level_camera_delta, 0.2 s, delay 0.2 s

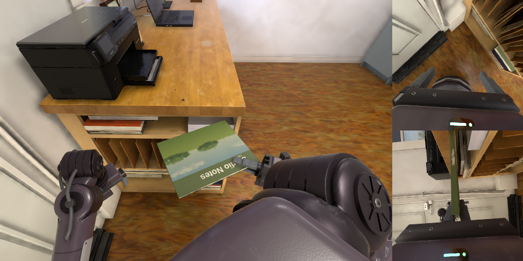R 128 480 318, -93 1 37, 1 100 0, 10. L -279 545 243, -13 98 12, 72 1 70, 110. Head -44 46. Camera 1205, 0 72 69, 100 0 0

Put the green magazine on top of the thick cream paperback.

R500599499500500502491 L500500500
